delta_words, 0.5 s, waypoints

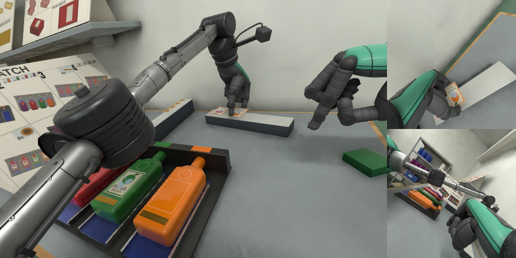R 155 136 236, -52 82 24, -74 -57 35, 0, tips 21 44 80, 18 48 125, 6 44 75, -10 40 67, -22 39 60. L 92 205 494, -21 94 -26, -60 -33 -73, 32, tips 15 -14 124, 15 -79 125, 7 -43 74, -10 -40 66, -21 -39 59. Base. Head 29 7. Camera 252, -8 44 90, 98 18 0

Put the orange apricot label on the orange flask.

Rt500501500i500500500m500499500r500500501l500500500 L left 4 up 9 near 3 tipaway 0 close 1t500500500i500500500m500500499r500500500l500499500 B500500500
